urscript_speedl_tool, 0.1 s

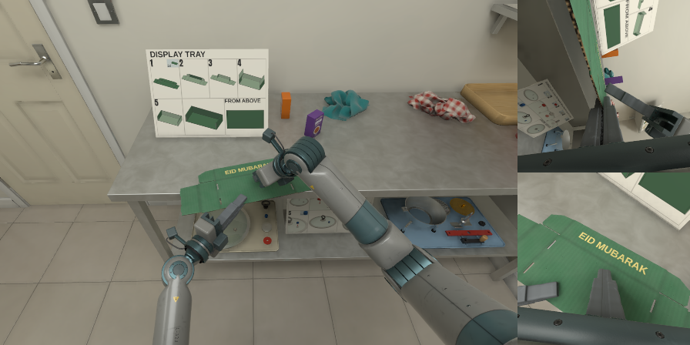R -3 573 534, -40 78 49, 78 0 63, 0. L -50 590 458, 54 0 84, 0 -100 0, 1. Base. Head 0 46. Camera 1451, 0 72 70, 100 0 0

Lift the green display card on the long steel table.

speedl(in_tool([0.009, 0.004, -0.009, 0.00, 0.00, 0.00]), a=5) # right
rq_move(255) # right
speedl(in_tool([0.000, 0.000, 0.000, 0.00, 0.00, 0.00]), a=5) # left
rq_move(255) # left
set_base([0.000, 0.000, 0.00])
set_head([0.00, 0.00])
